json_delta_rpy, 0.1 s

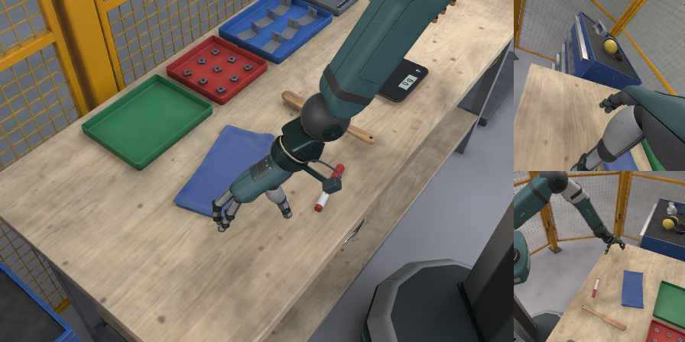R 647 85 1036, 1 2 -100, 100 10 1, 96, tips 15 -12 123, 21 106 124, 4 107 125. Camera 697 625 1788, -7 -65 -76, -99 11 -1

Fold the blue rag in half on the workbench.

{"arm": {"position": {"x": -6.1, "y": 7.3, "z": 1.8}, "rotation": {"roll": -0.6, "pitch": 0.2, "yaw": 1.5}}}
